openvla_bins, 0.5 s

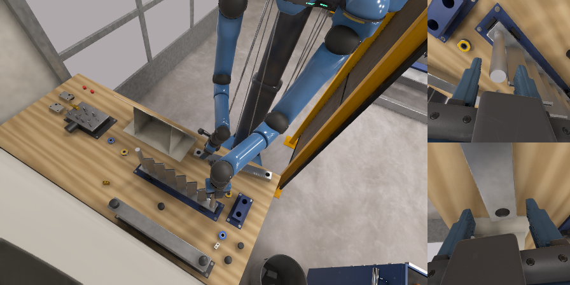R -50 49 1169, -41 41 82, -30 79 -54, 74. L 6 217 878, -9 54 84, -99 4 -13, 48. Base. Camera 1884, 9 -54 -84

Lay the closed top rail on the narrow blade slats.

128 128 128 128 128 128 200 145 108 114 129 151 155 130 128 128 128
